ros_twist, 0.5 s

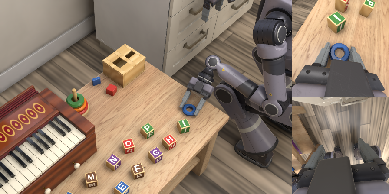R 402 30 146, 0 0 -100, 0 -100 0, 94. L 189 448 20, -11 78 -62, 99 14 0, 55. Camera -296 1362 1334, 39 -50 -78, -75 -66 5

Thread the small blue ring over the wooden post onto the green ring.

right_twist: {linear: {x: 0.000, y: 0.000, z: 0.000}, angular: {x: 0.00, y: 0.00, z: 0.00}}
right_gripper: {position: 0.094}
left_twist: {linear: {x: 0.080, y: 0.071, z: 0.153}, angular: {x: 0.00, y: -0.01, z: -0.28}}
left_gripper: {position: 0.045}
